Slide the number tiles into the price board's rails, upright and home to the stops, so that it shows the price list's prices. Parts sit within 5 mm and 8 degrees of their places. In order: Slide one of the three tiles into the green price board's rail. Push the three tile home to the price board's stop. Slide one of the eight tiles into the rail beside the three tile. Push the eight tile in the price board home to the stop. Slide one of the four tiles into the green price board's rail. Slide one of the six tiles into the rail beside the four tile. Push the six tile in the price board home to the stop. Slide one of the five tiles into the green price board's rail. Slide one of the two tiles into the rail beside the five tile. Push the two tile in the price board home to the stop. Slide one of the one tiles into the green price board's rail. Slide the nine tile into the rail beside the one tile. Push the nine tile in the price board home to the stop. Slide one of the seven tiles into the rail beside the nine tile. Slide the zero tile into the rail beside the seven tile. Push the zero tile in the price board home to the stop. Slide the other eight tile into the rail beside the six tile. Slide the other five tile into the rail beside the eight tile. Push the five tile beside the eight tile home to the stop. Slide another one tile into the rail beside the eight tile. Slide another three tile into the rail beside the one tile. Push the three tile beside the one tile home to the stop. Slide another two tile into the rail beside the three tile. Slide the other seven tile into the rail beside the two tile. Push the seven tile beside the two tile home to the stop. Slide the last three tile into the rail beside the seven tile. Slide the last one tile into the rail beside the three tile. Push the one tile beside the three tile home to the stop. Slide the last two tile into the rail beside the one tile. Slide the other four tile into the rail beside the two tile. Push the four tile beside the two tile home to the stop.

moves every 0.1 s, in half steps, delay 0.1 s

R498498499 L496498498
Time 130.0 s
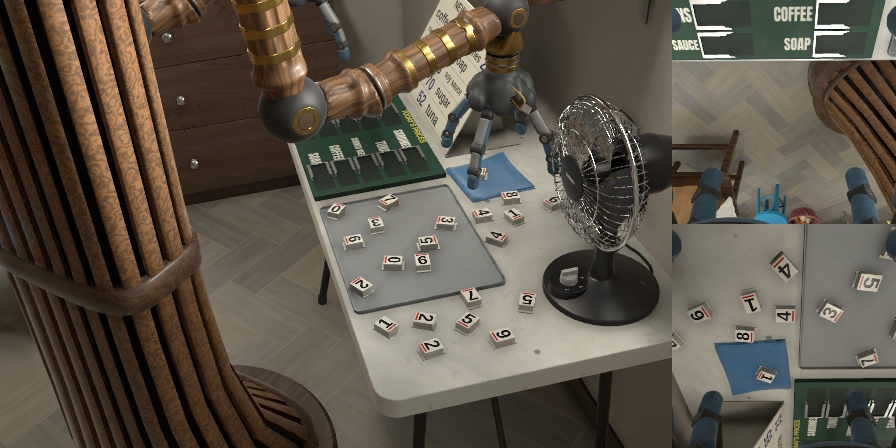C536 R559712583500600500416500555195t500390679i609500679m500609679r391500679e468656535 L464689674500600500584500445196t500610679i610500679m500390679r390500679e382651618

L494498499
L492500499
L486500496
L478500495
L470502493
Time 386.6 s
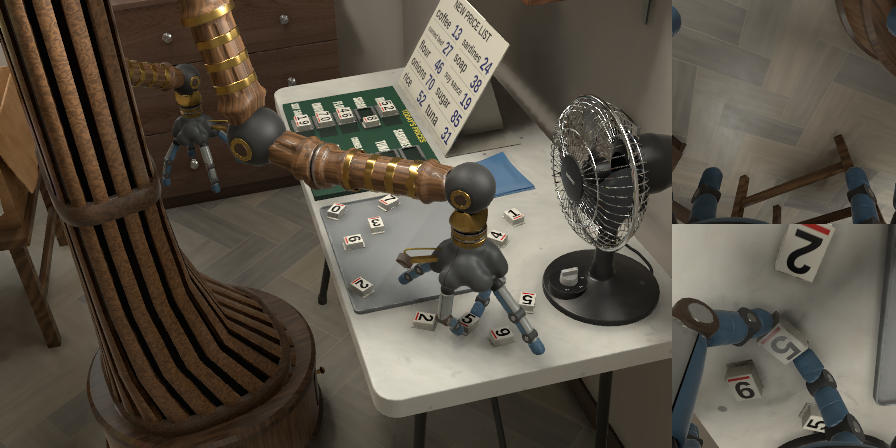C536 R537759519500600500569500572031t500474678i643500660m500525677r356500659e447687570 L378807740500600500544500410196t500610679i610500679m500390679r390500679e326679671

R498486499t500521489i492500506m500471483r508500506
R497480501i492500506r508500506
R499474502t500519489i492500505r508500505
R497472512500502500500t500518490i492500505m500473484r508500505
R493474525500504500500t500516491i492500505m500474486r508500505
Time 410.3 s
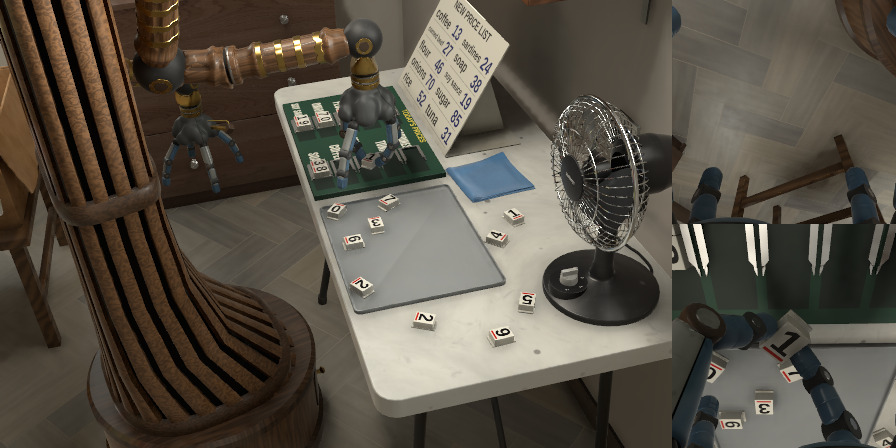C536 R497743638500600500582500442023t500478678i616500677m500521678r384500677e394675626 L378807741500600500544500410196t500610679i610500679m500390679r390500679e326679671

R477502503500534500500t500504498m500494497
R477504503500534500500i502500499r498500500
R478504501500534500500t500503498i503500498m500495498r497500499
R478506501497534501500i506500497r495500498
R479506504498534499500i506500497r495500497e483466538
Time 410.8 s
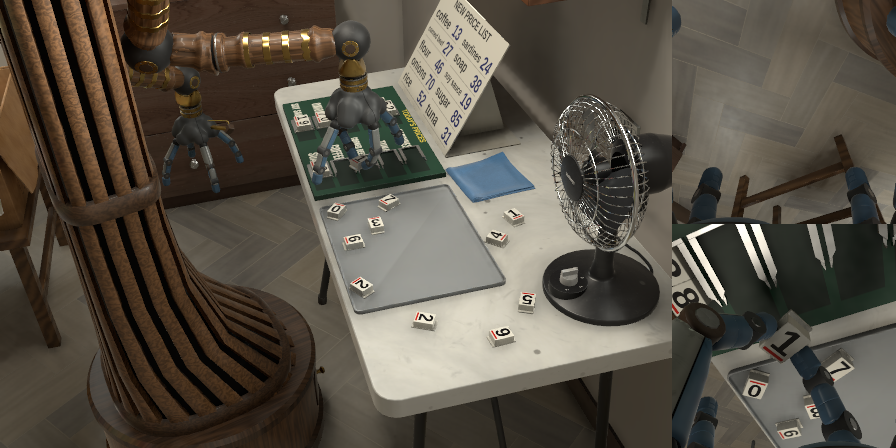C536 R491745639500600500555500417024t500478678i618500675m500522679r381500676e387666637 L377807741500600500544500410196t500610679i610500679m500390679r390500679e326679671

R479508504500536500500t500505498m500494497
R481512503500534500500i501500500m500492496r499500500
R483516503500530500500i497500502r503500501e485484513
R484518502500526500500i496500502m500493497r504500502e488492503
R487520501500520500500m500494497
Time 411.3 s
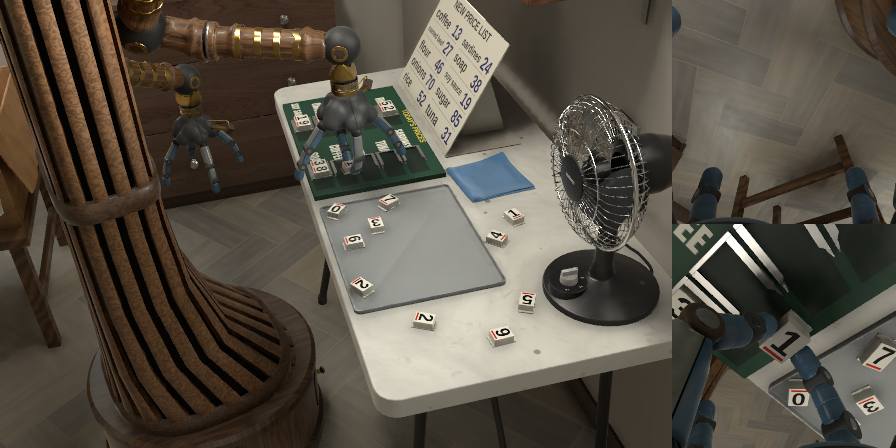C536 R486749640500600500527500404024t500478678i620500675m500522679r381500675e384660643 L378807741500600500544500410196t500610679i610500679m500390679r390500679e326679671

R493520501500512500500t500504498i499500500r499500500
R496518500500506500500i503500499m500495497r497500499
R499512497i505500498m500495498r496500498
Ri505500497r496500498
Rt500505498i502500499m500492497r498500499
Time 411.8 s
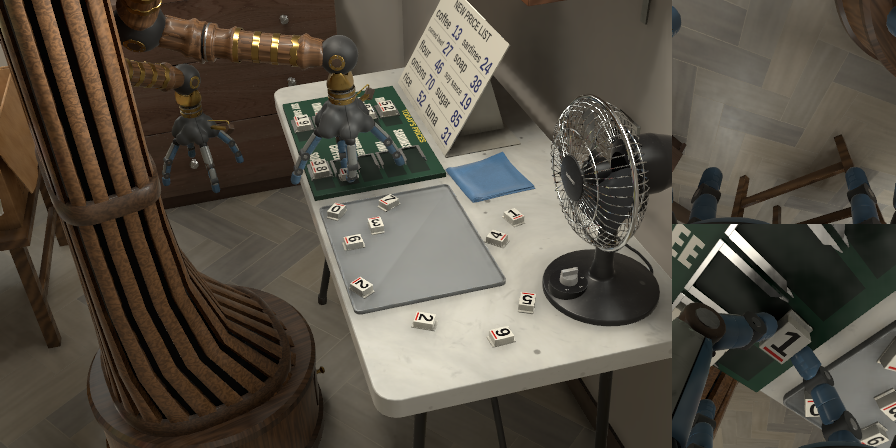C536 R485753640500600500521500402024t500478678i622500674m500522679r378500674e383659644 L377807741500600500544500410196t500610679i610500679m500390679r390500679e326679671

Ri498500501r502500501
Ri502500498r497500497
Ri507500495r493500495
Ri509500494m500493497r491500493
Ri510500492r489500492
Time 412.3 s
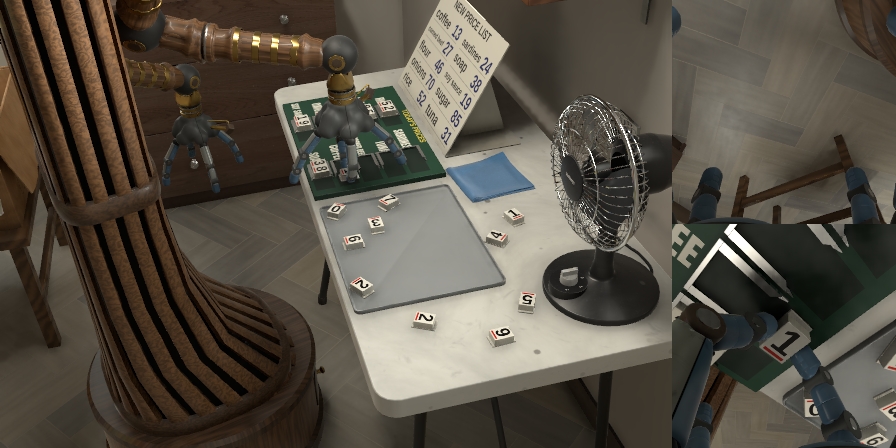C536 R485753640500600500521500402024t500478678i628500670m500522679r372500670e383660644 L377807741500600500544500410196t500610679i610500679m500390679r390500679e326679671

Ri510500492r489500492
Ri510500492m500493496r491500493
Ri507500495
hold
hold
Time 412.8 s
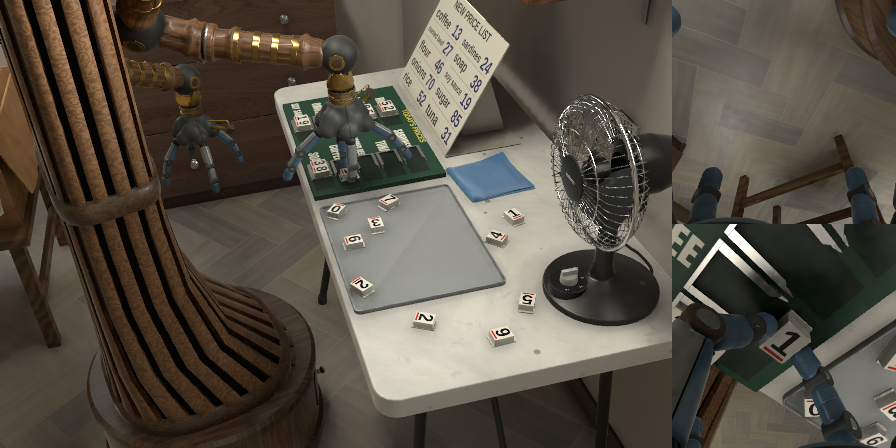C536 R485753640500600500521500402024t500478678i640500661m500522679r361500661e384660644 L377807741500600500544500410196t500610679i610500679m500390679r390500679e326679671

hold
R498502499
R497504501
R497504503
R497506503
R497506501
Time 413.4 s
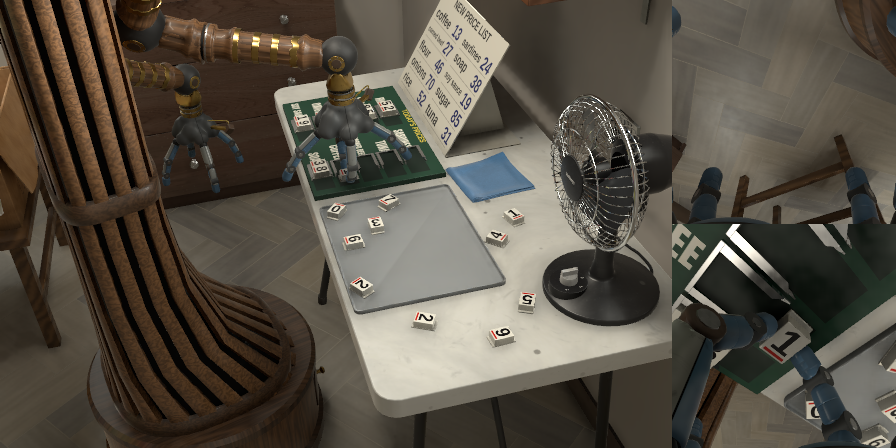C536 R484754641500600500521500402024t500478678i640500661m500522679r361500661e383659644 L377807741500600500544500410196t500610679i610500679m500390679r390500679e326679671

R498506499
R498504499
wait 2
Rt500502499m500496498
Rt500500499m500499500
Rt500499500m500501500
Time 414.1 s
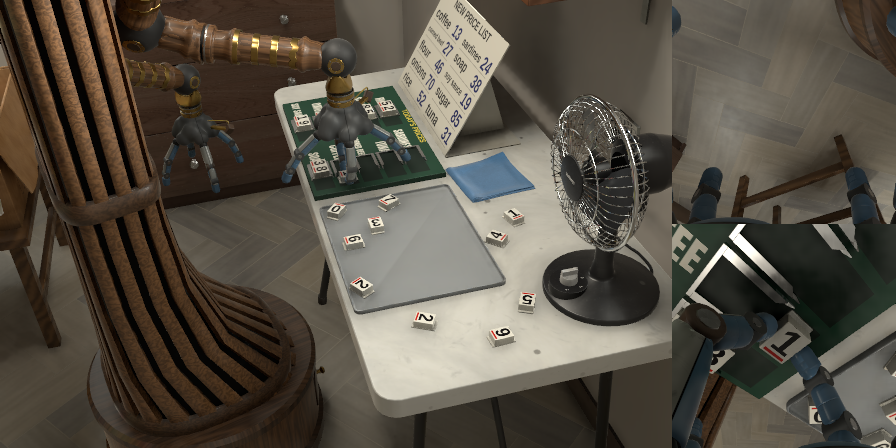C536 R484755641500600500521500402026t500477678i640500661m500522679r361500661e383660644 L377807741500600500544500410196t500610679i610500679m500390679r390500679e326679671

Rt500498500m500502500
Rt500498500m500503500
Rt500497500m500503500
Rt500492500i502500499m500508500r497500499
Ri502500500r499500500
Ri501500500r496500498
Ri502500499r496500498
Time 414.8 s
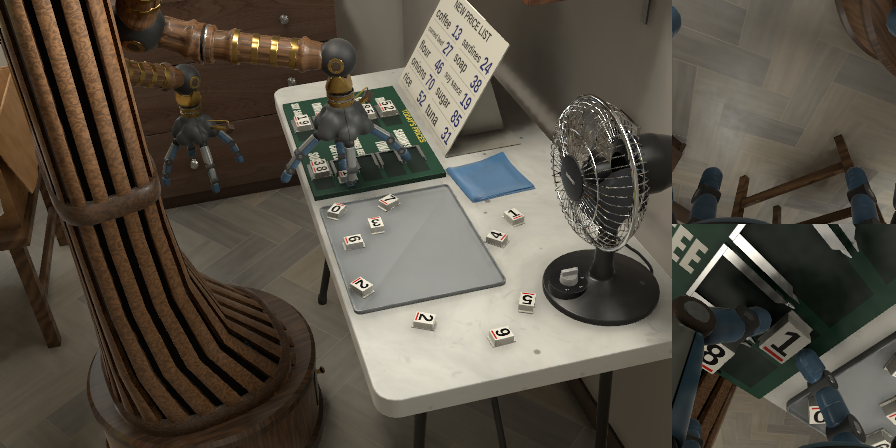C536 R484755641500600500521500402040t500470678i642500660m500529679r358500660e383660644 L377807741500600500544500410196t500610679i610500679m500390679r390500679e326679671

R499496497i503500498
R499488497
R499482497
R499478497
R501474492
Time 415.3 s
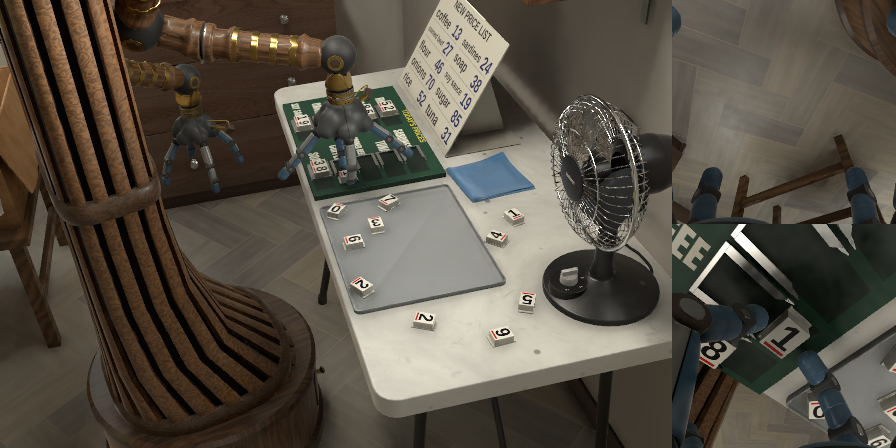C536 R484752641500600500521500402044t500468678i646500658m500532679r354500658e382659644 L377807741500600500544500410196t500610679i610500679m500390679r390500679e326679671

R504474482
R509478465500502500500
R515484446
R523490427
R528496416
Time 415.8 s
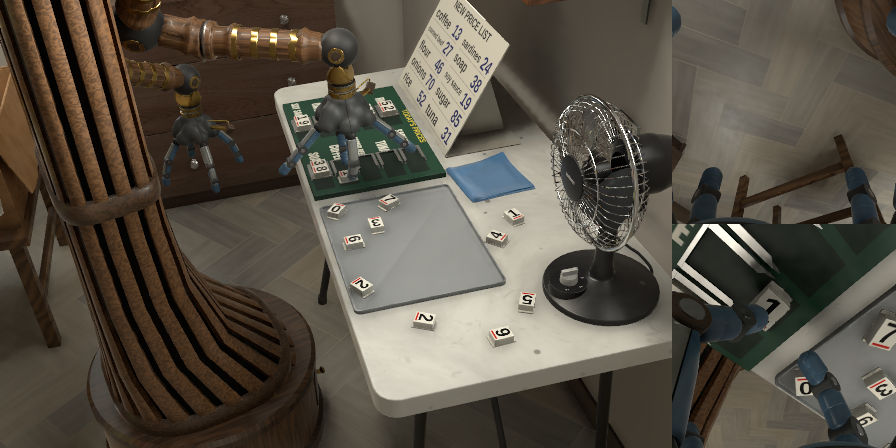C536 R487746632500600500520500402044t500468678i646500658m500532679r354500658e385662642 L377807741500600500544500410196t500610679i610500679m500390679r390500679e326679671

R532502409500502500500
R532506407
R530510408
R525512413e542530475
R520516426500502500500
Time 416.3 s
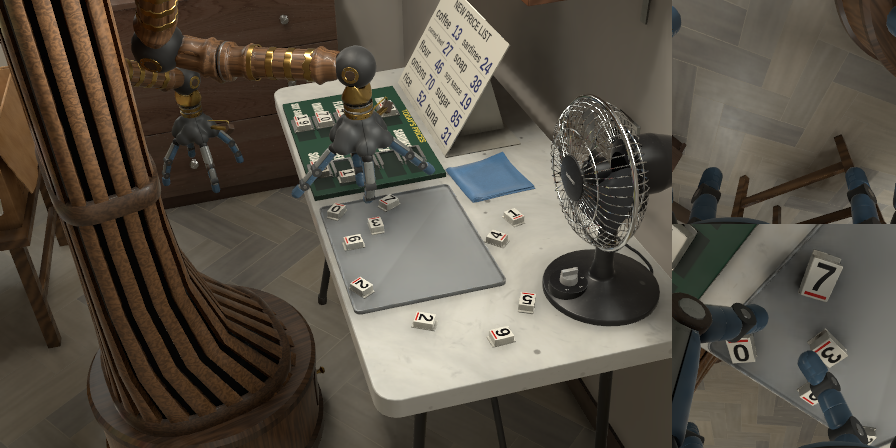C536 R495748608500600500520500402044t500468678i646500658m500532679r354500658e396671635 L377807740500600500544500410196t500610679i610500679m500390679r390500679e326679671

R515520441
R512518459
R506514476
R502510490
R500504496
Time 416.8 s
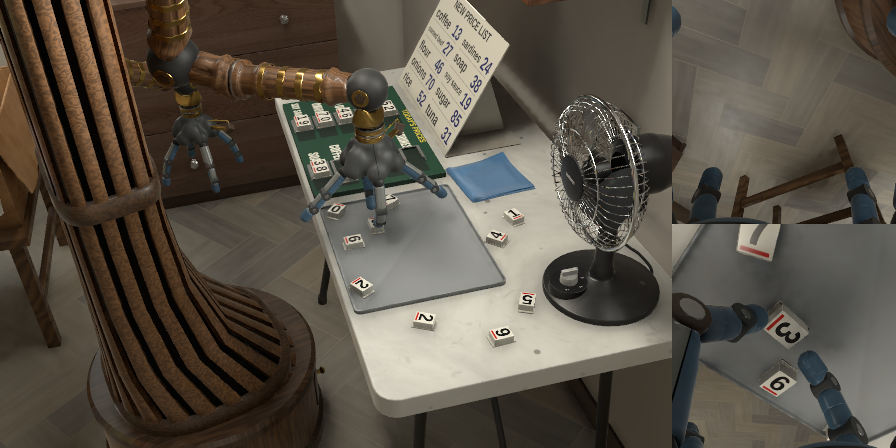C536 R499752596500600500519500402044t500468678i646500658m500532679r354500658e401674631 L378807740500600500544500410196t500610679i610500679m500390679r390500679e326679671

hold
hold
hold
R500506500
R500512500
R501516498
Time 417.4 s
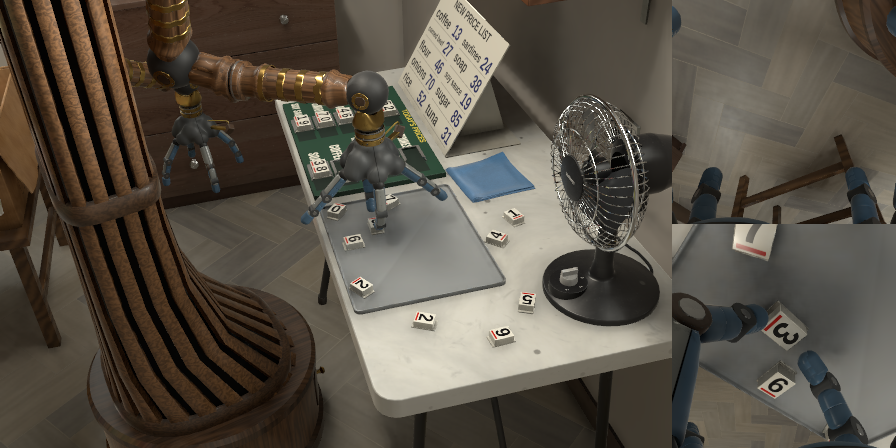C536 R499754596500600500519500402044t500468678i646500658m500532679r354500658e401675630 L377807740500600500544500410196t500610679i610500679m500390679r390500679e326679671

R501516498
R498516499
R498512499
R499506497
hold
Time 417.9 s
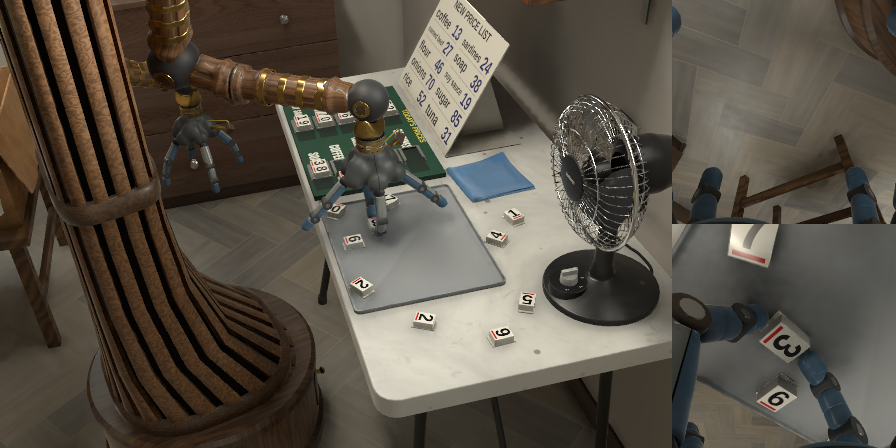C536 R499758596500600500519500402044t500468678i646500658m500532679r354500658e401675630 L378807740500600500544500410196t500610679i610500679m500390679r390500679e326679671

hold
hold
Rt500504500m500495500
hold
Rt500504500m500495500
Rt500501500m500498499
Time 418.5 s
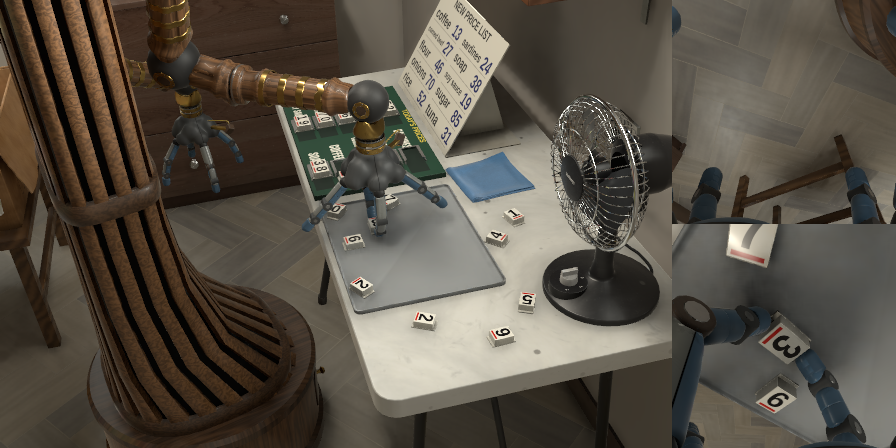C536 R499758596500600500519500402037t500472679i646500658m500528679r354500658e401675630 L378807740500600500544500410196t500610679i610500679m500390679r390500679e326679671

Rt500508497i497500502m500488495r502500501
Rt500517491i494500505m500475486r505500504
Rt500524486i492500506m500466478r508500506
Rt500522487i492500506m500469480r508500506
R498496499t500520489i492500506m500470482r508500506
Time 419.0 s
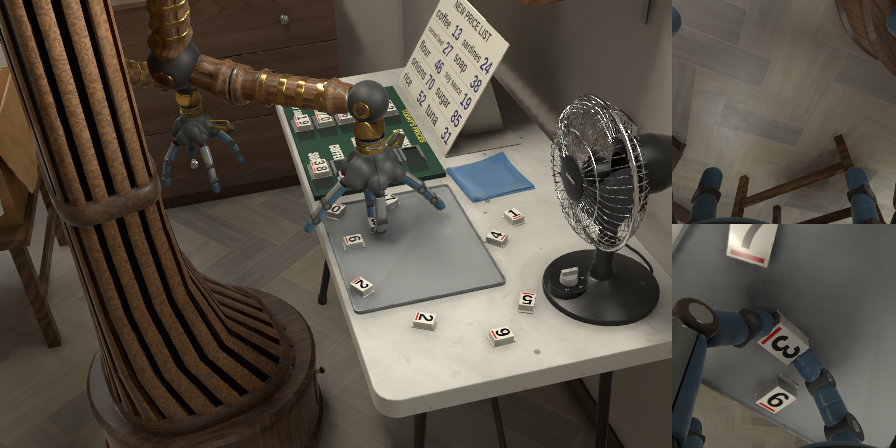C536 R499758596500600500519500402030t500475677i638500664m500524677r362500664e401675630 L377807740500600500544500410196t500610679i610500679m500390679r390500679e326679671

R498490499i492500505r508500506
R499482497i492500505r508500505
R499476497i492500505m500471482r508500505
R497472501500496500500t500519489i492500505r508500505
R498472505500488500500t500519490i492500505r508500505
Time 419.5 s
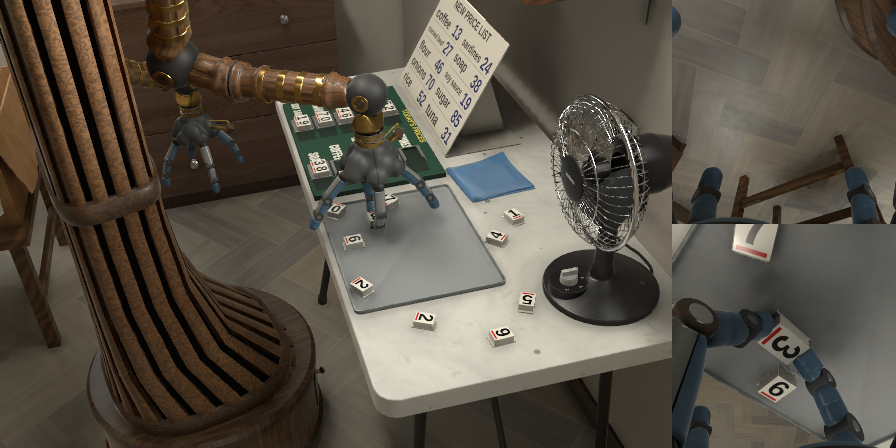C536 R498752596501600500520500402030t500475677i626500672m500524678r373500671e400675630 L378807740500600500544500410196t500610679i610500679m500390679r390500679e326679671

R497476512502482501500i491500504m499472483r509500505e493498497
R494482519502474501500i492500504
R492484523500470500500
R489488524500468500500t500518490m500473484r504500501
R489490526500466500500t500517491m500474485r503500501
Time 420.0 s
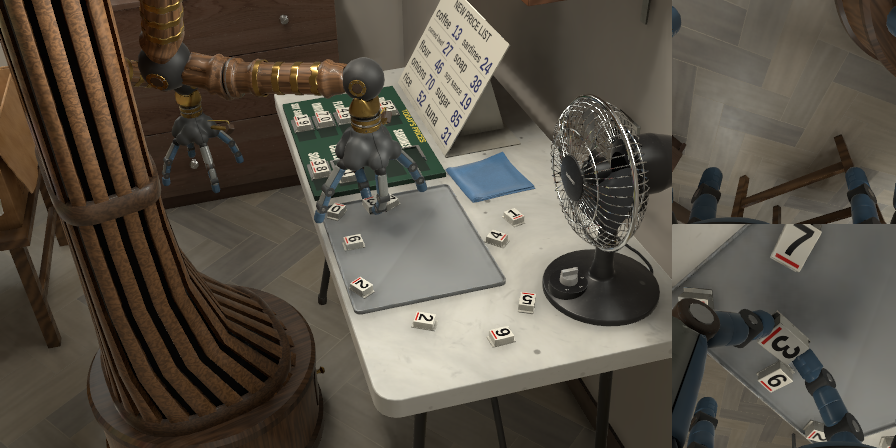C536 R497748601501600500541500409030t500475678i617500677m500524678r382500676e397674628 L377807740500600500544500410196t500610679i610500679m500390679r390500679e326679671

R491492525500466500500
R491492525500466500500t500516491m500475485
R490494526502464501500
R490496526502464501500e488504484
R490496526500466500500
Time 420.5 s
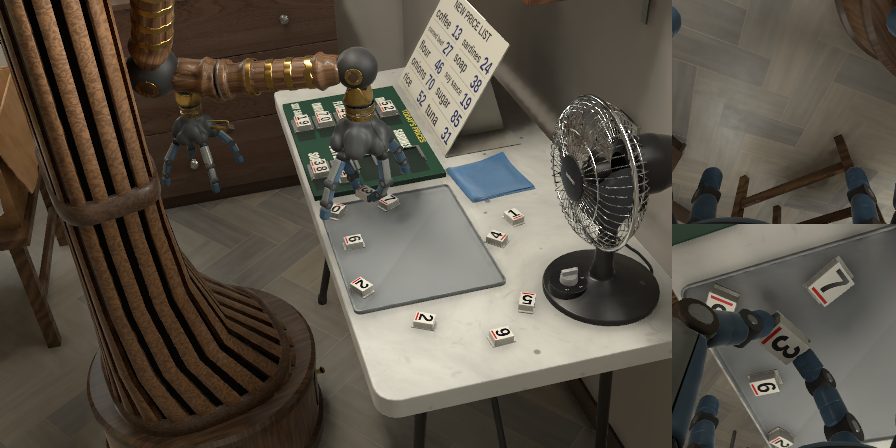C536 R494746610501600500572500430030t500475678i616500677m500524678r384500677e391676622 L377807741500600500544500410196t500610679i610500679m500390679r390500679e326679671

R490496528500466500500
R490498528501466503500e491500491
R490500528501466503500e491494509
R490500526500466500500e490488517
R490502526500466500500e488488521
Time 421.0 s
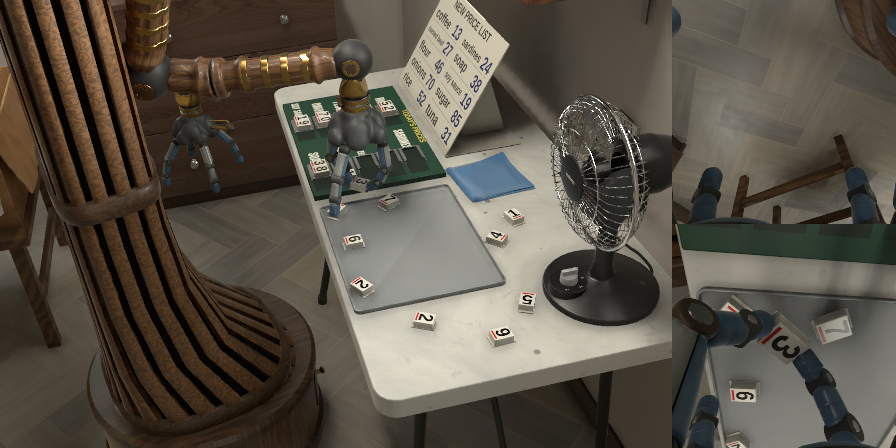C536 R492745617500600500589500455030t500475678i616500677m500524678r384500677e388675620 L377807740500600500544500410196t500610679i610500679m500390679r390500679e326679671

R489502524500466500500e488486521
R489504526502466501500e488486521
R489504526500466500500e488486521
R491506525501466498500e489488519
R489506526501466498500e489486519
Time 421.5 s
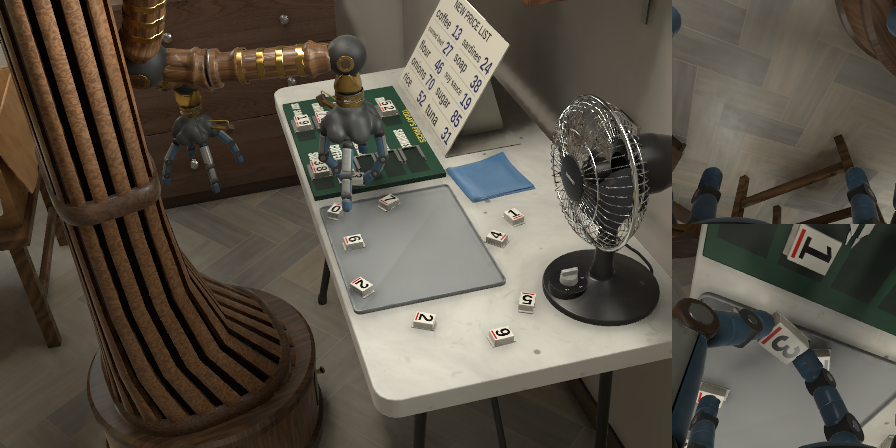C536 R489746625500600500599500487030t500475678i616500677m500524678r384500677e385672626 L377807741500600500544500410196t500610679i610500679m500390679r390500679e326679671

R489508524500468500500e491484520
R492510523500468500500e493490510
R491512520500472500500e494498499
R493516516500478500500e494498499
R496516509500486500500
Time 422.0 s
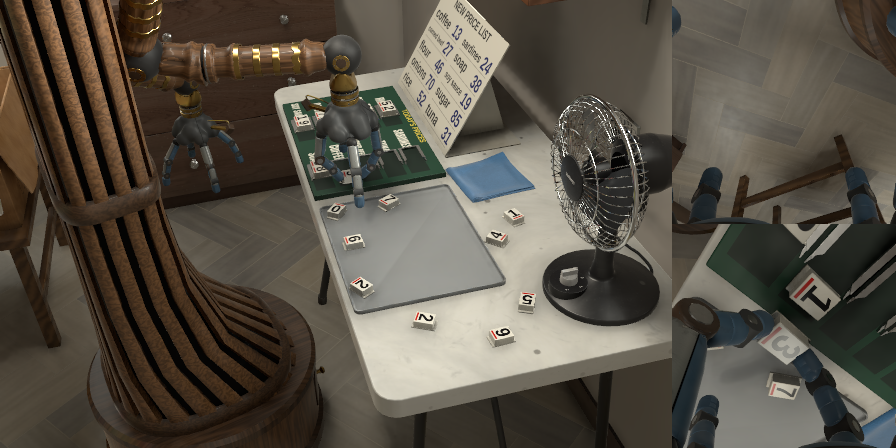C536 R486749632500600500599500516030t500475678i616500677m500524678r384500677e383669629 L378807741500600500544500410196t500610679i610500679m500390679r390500679e326679671

R498516504e499498502
R498512499
hold
hold
hold
Ri510500494r490500494
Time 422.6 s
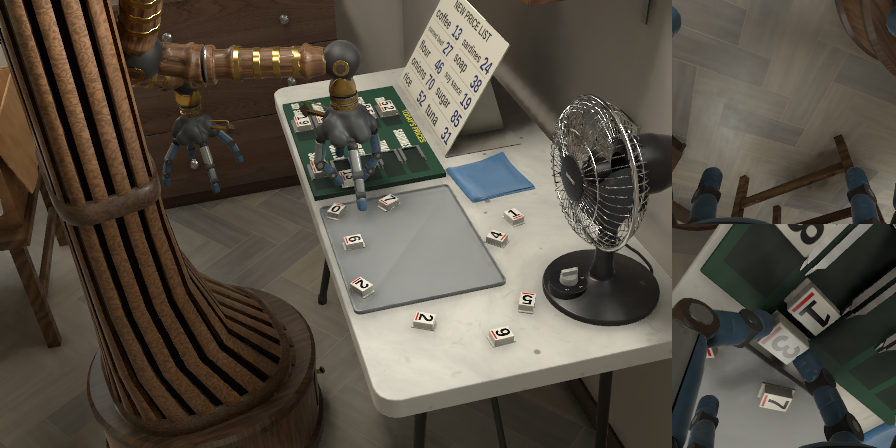C536 R486752633500600500598500521030t500475678i616500677m500524678r384500677e383669629 L377807740500600500544500410196t500610679i610500679m500390679r390500679e326679671

Ri511500493r488500493
Ri511500493r488500493
Ri512500492r488500492
Ri513500491r488500492
R501500498500498500500i512500491r489500492
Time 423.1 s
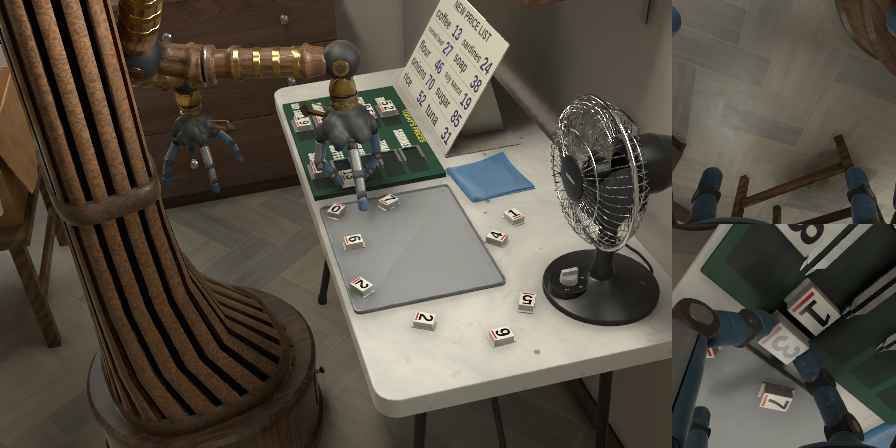C536 R486752633500600500598500521030t500475678i630500668m500524678r369500668e383669629 L377807741500600500544500410196t500610679i610500679m500390679r390500679e326679671

Rr493500494
hold
hold
R499502502
R498506504
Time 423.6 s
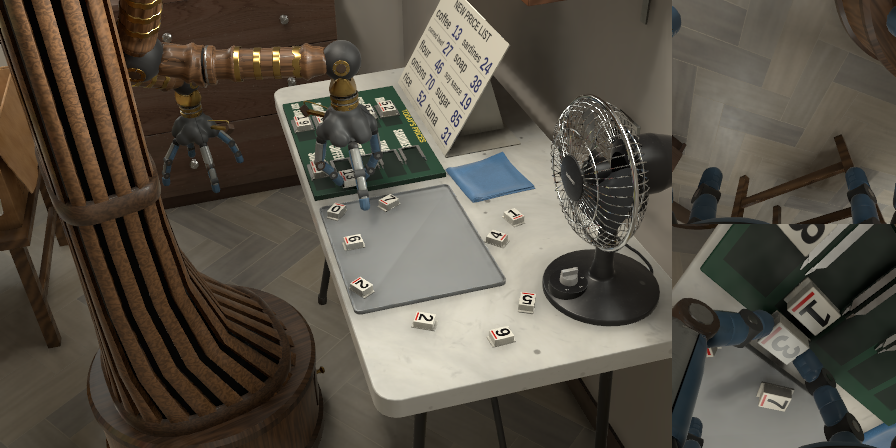C536 R486753633500600500598500521030t500475678i640500660m500524678r361500661e383669629 L377807740500600500544500410196t500610679i610500679m500390679r390500679e326679671

R498508504
R498510504
R499508506
R499504508
R497500512
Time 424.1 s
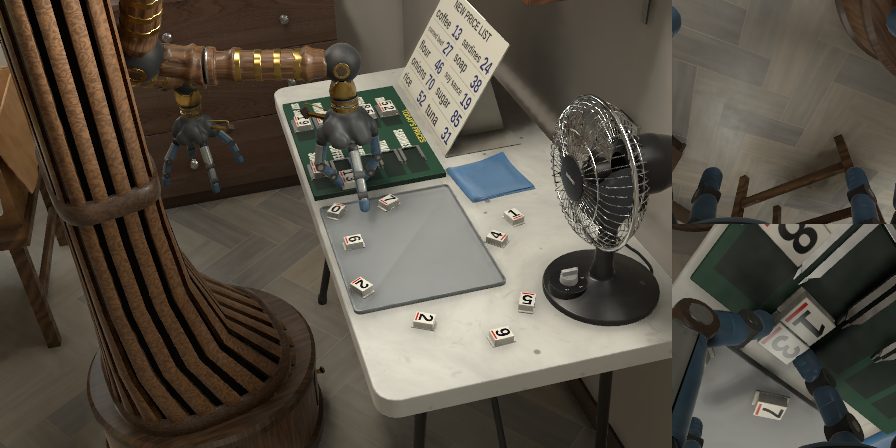C536 R486755635500600500598500521030t500475678i640500660m500524678r361500661e383669629 L377807740500600500544500410196t500610679i610500679m500390679r390500679e326679671

R495500517
R494500519
R496500518
R497500516
R496500514
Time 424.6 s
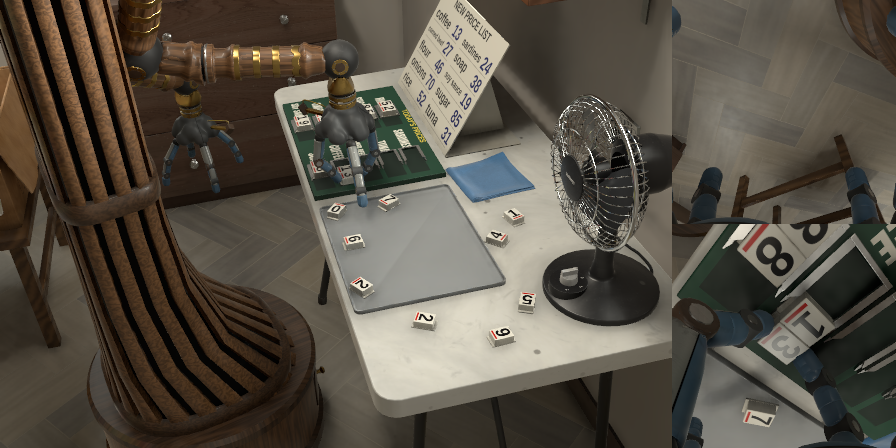C536 R485755640500600500598500521030t500475678i640500660m500524678r361500661e383669630 L377807741500600500544500410196t500610679i610500679m500390679r390500679e326679671

Re496494509
hold
hold
Rt500512493m500481489
Rt500504498m500493497
Rt500499500m500501500
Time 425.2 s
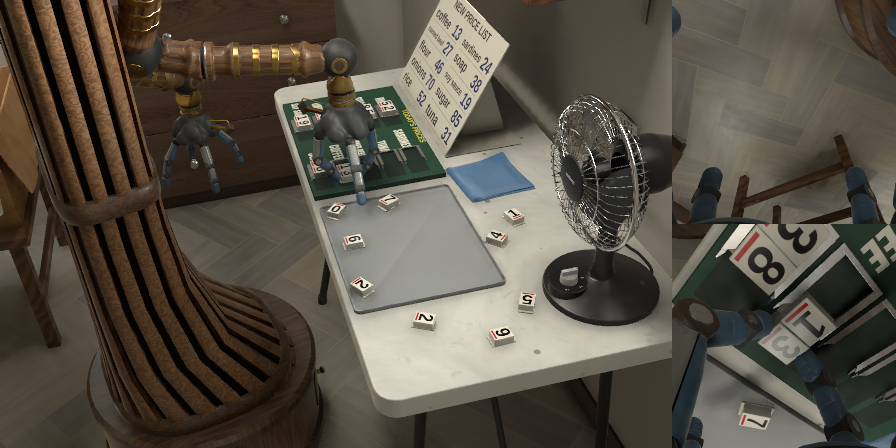C536 R484755642500600500598500521030t500475678i640500660m500524677r361500661e383668631 L377807741500600500544500410196t500610679i610500679m500390679r390500679e326679671

Rt500499500
R500500500t500498500m500502500
Rt500498500m500502500
Rt500497500m500504500
hold
Ri502500499m500503500r498500499
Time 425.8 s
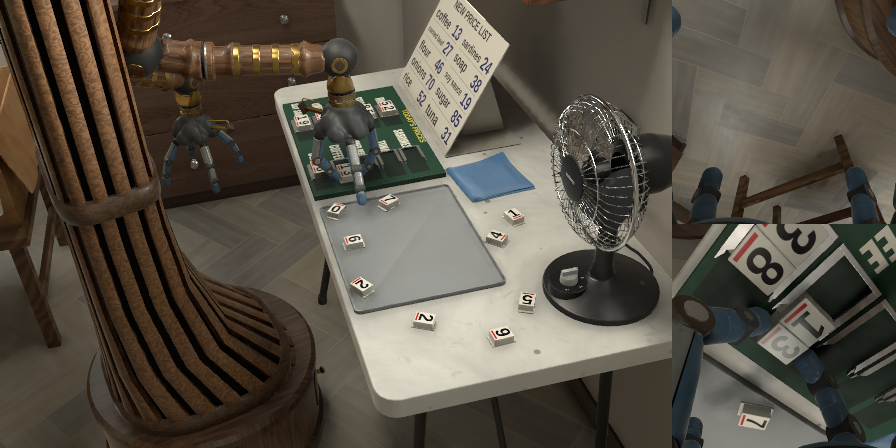C536 R485755642500600500598500521037t500471678i640500660m500528678r361500661e383668631 L377807740500600500544500410196t500610679i610500679m500390679r390500679e326679671

Rt500498501i501500501m500503501r499500501
R500498496i504500498r495500498
R500498491i504500498
R501498483r496500497
R504498471
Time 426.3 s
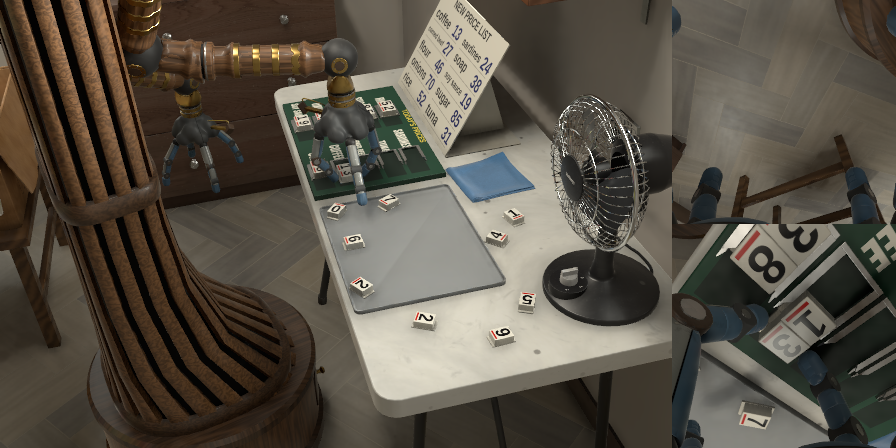C536 R485755641500600500598500521044t500468679i646500658m500532679r355500659e383668630 L377807741500600500544500410196t500610679i610500679m500390679r390500679e326679671

R505498465r499500499
R502498470
R501498478
R501498487
hold
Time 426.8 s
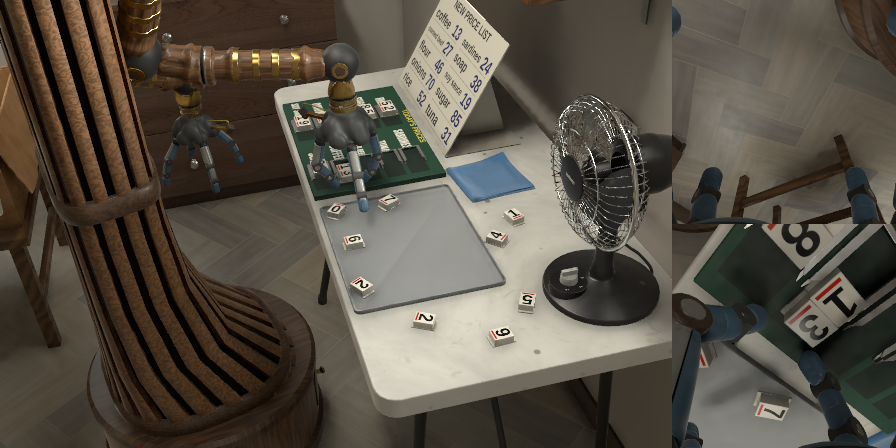C536 R485754634500600500598500521044t500468679i646500658m500532679r354500658e383669629 L377807740500600500544500410196t500610679i610500679m500390679r390500679e326679671

hold
hold
Rt500506500m500495500
Rt500511500m500489500
Rt500512500m500488500
Rt500512500m500487500
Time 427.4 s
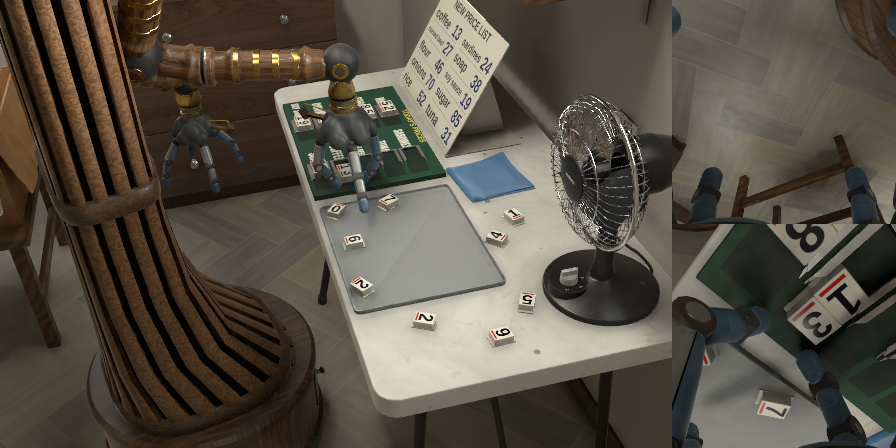C536 R485754634500600500598500521031t500476679i646500658m500526679r354500658e383669629 L377807740500600500544500410196t500610679i610500679m500390679r390500679e326679671

Rt500504498m500494497
Rt500514493i497500502m500480489r505500504
Rt500503500i500500499m500496500r499500500
Rt500506497i498500501m500491496r501500501
Rt500513491i495500505m500481487r505500504
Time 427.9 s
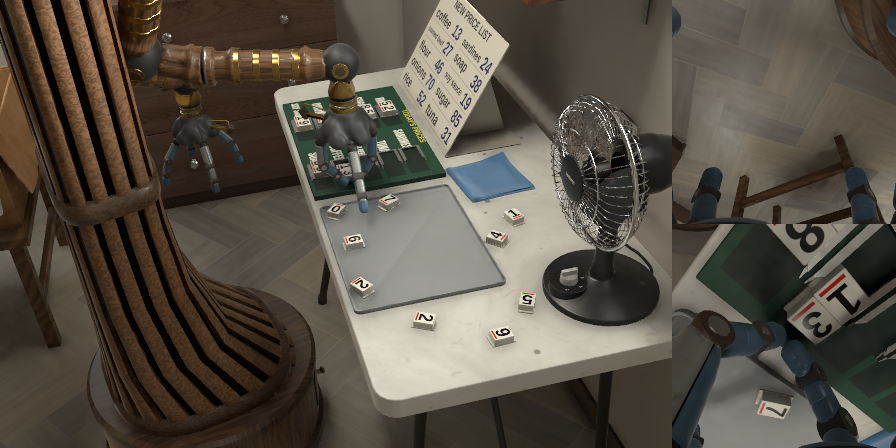C536 R485754634500600500598500521000t500490675i644500659m500508674r357500659e383669629 L377807740500600500544500410196t500610679i610500679m500390679r390500679e326679671

Rt500498502i502500499m500503503r499500499
Rt500504498i499500501m500493496r501500501
Rt500515490i498500502m500478484r505500504
Rt500499501i502500498m500502501r498500498
Rt500507496i501500499m500489493r502500501
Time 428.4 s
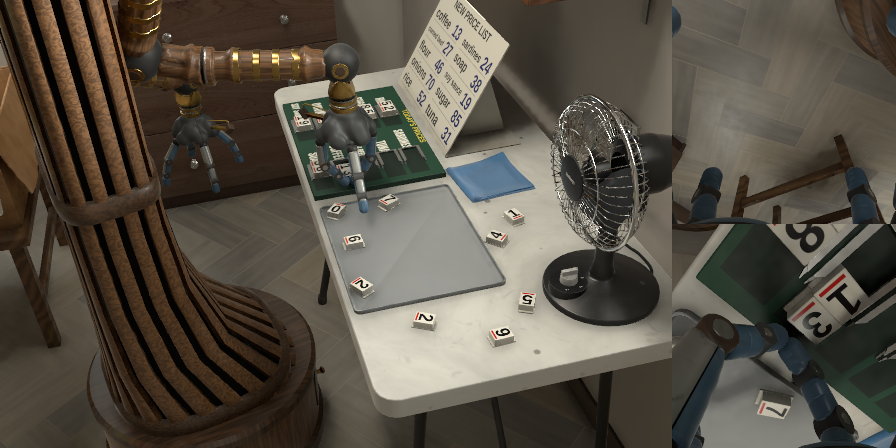C536 R485754634500600500598500521000t500492675i641500662m500505673r359500662e383669629 L377807740500600500544500410196t500610679i610500679m500390679r390500679e326679671

Rt500495504i505500496m500508505r494500495
Rt500502499i500500499m500497499r498500499
R499500502t500511493i497500503m500485490r504500503
R499500508t500498502i502500498m500505503r499500499
R498500514t500496503i505500496
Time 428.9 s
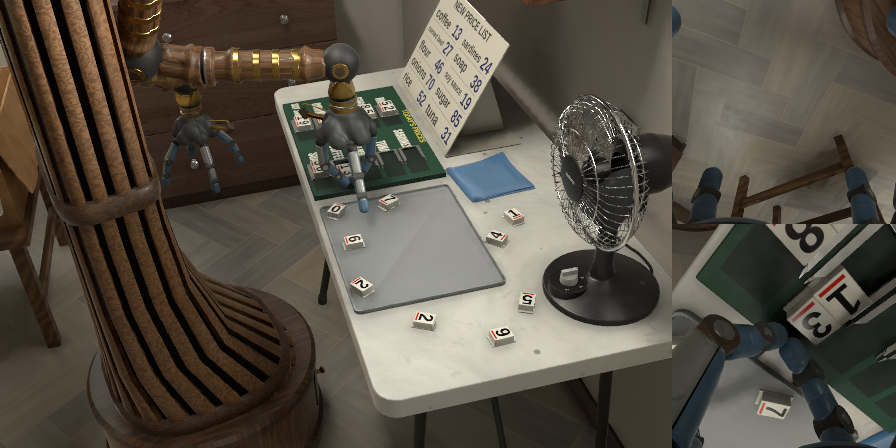C536 R485754634500600500598500521000t500491676i641500662m500506675r356500659e383669629 L377807740500600500544500410196t500610679i610500679m500390679r390500679e326679671

R496500518
R494498519
R493500521
R495500522i502500498e497492512
R497500521
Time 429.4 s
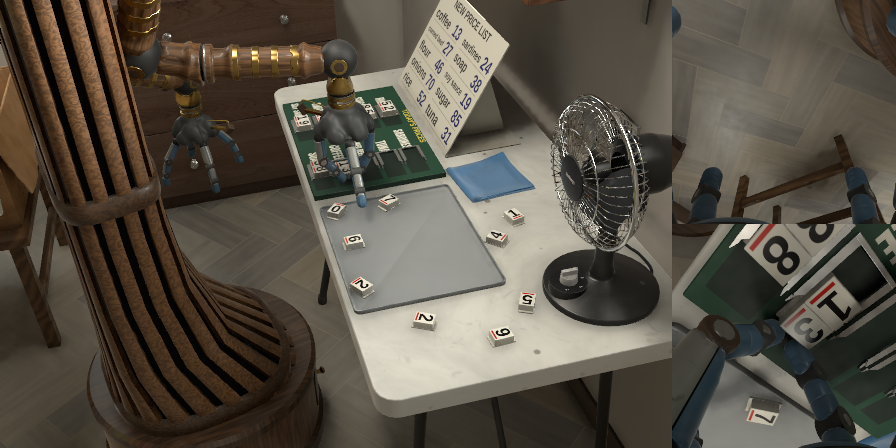C536 R484755640500600500598500521006t500487679i644500659m500513679r354500658e382668630 L377807741500600500544500410196t500610679i610500679m500390679r390500679e326679671

R496498518
R496498514
R497498512
R495500511
R497500507
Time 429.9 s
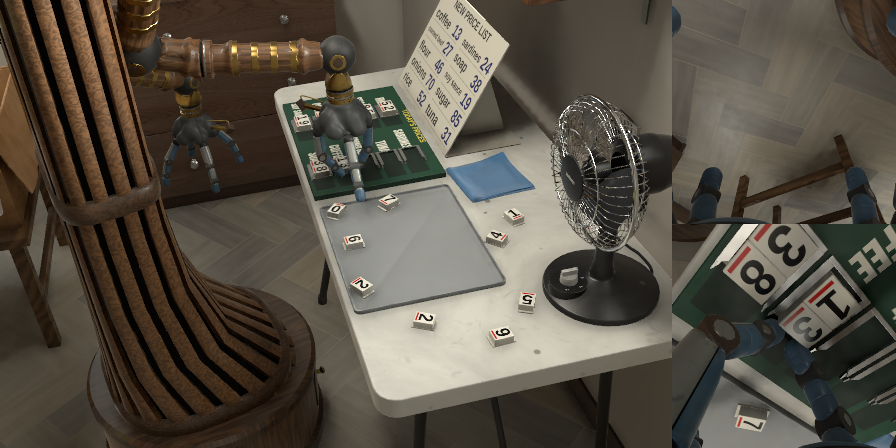C536 R484754645500600500598500521006t500487679i644500659m500513679r354500658e382667631 L377807741500600500544500410196t500610679i610500679m500390679r390500679e326679671

hold
hold
R499496497
R500492496
R500488496t500499500
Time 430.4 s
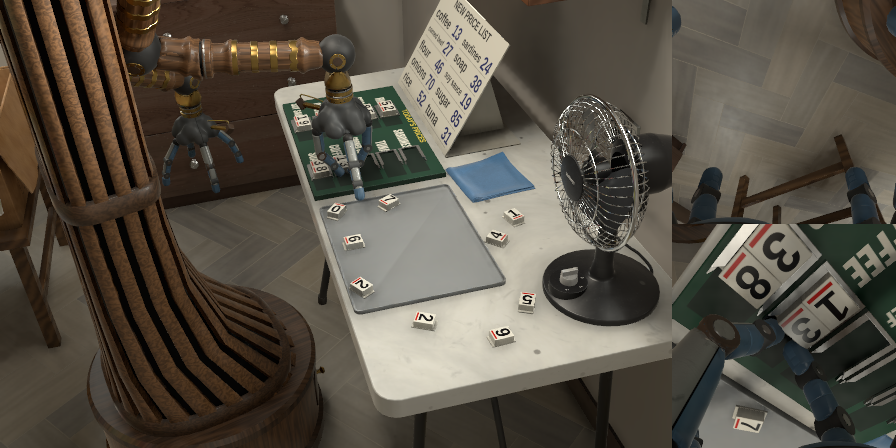C536 R483754645500600500598500521006t500487679i644500659m500513679r354500658e382667631 L377807740500600500544500410196t500610679i610500679m500390679r390500679e326679671

R500484496
R500484496
R502488496
Rt500501500
hold
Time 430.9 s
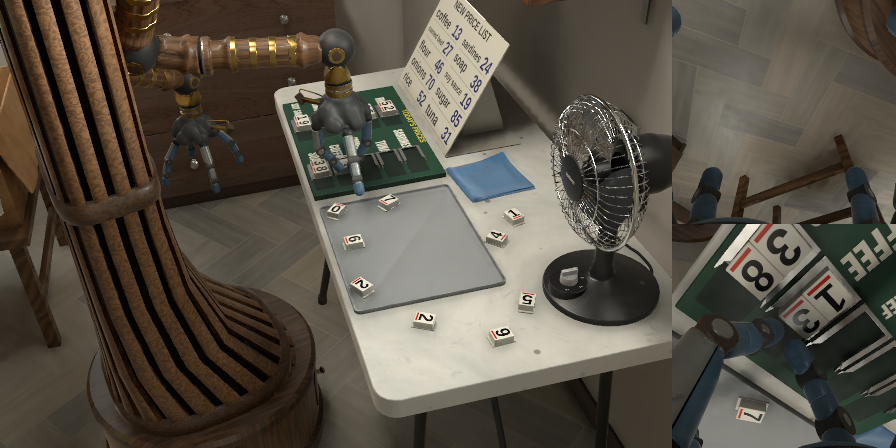C536 R483750645500600500598500521007t500486679i644500659m500513679r354500658e381667632 L377807741500600500544500410196t500610679i610500679m500390679r390500679e326679671

R499500497
hold
R499498497t500497500m500503500
R500492496t500491500m500509500
R500484491t500486500m500514500
R504482476500504500500t500484500m500517500
R512484457500506500500m500512501e505502502
